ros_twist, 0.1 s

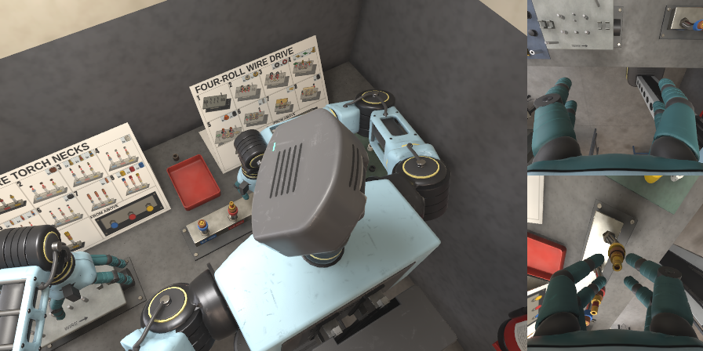R 350 -36 145, 0 0 -100, -92 -40 0, 27, tips 19 -22 131, 19 22 131, -19 21 131, -19 -21 131. L 244 375 333, 0 0 -100, 0 -100 0, 112, tips 19 66 131, 19 -66 131, -19 -66 131, -19 66 131. Base. Camera -88 165 1079, 45 -23 -86, -49 -87 -2

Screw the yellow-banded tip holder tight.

right_twist: {linear: {x: -0.021, y: -0.019, z: 0.006}, angular: {x: 0.02, y: 0.04, z: 1.60}}
right_gripper: {position: 0.027}
right_thumb: {thumb_x: 0.000, thumb_y: 0.000, thumb_z: 0.000}
right_index: {index_x: 0.000, index_y: 0.000, index_z: 0.000}
right_middle: {middle_x: 0.000, middle_y: 0.000, middle_z: 0.000}
right_ring: {ring_x: 0.000, ring_y: 0.000, ring_z: 0.000}
left_twist: {linear: {x: 0.000, y: 0.000, z: 0.000}, angular: {x: 0.00, y: 0.00, z: 0.00}}
left_gripper: {position: 0.112}
left_thumb: {thumb_x: 0.000, thumb_y: 0.000, thumb_z: 0.000}
left_index: {index_x: 0.000, index_y: 0.000, index_z: 0.000}
left_middle: {middle_x: 0.000, middle_y: 0.000, middle_z: 0.000}
left_ring: {ring_x: 0.000, ring_y: 0.000, ring_z: 0.000}
cmd_vel: {linear: {x: 0.000, y: 0.000}, angular: {z: 0.00}}
